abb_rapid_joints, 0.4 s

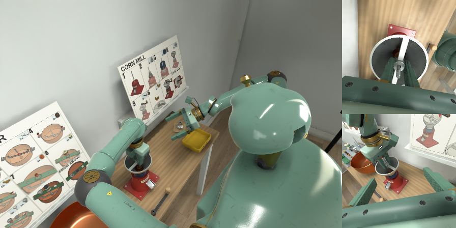R joints 102 70 -115 130 53 -17 -141, 455 -152 297, 54 70 -47, 79 -61 0, 110. L joints 93 10 -101 76 118 -94 12, 502 19 190, 1 0 -100, -99 -11 -1, 22. Torso joints 391. Base. Camera 32 344 954, 49 -57 -66, -76 -65 0
T_ROB_R: MoveAbsJ [102.3,69.7,-115.2,130.0,52.8,-17.2,-140.6], vmax, fine, tool0;
T_ROB_R: g_MoveTo 110.0;
T_ROB_L: MoveAbsJ [92.6,9.9,-100.7,76.5,118.5,-94.2,11.6], vmax, fine, tool0;
T_ROB_L: g_MoveTo 22.2;
Set_torso [390.7];
Set_base [0.0,0.0,0.0];

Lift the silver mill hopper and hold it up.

T_ROB_R: MoveAbsJ [102.3,69.7,-115.1,130.0,52.7,-17.2,-140.5], vmax, fine, tool0;
T_ROB_L: MoveAbsJ [93.3,10.1,-100.5,76.9,119.3,-94.8,12.0], vmax, fine, tool0;
T_ROB_L: g_MoveTo 0.0;
Set_base [-0.1,0.1,0.0];
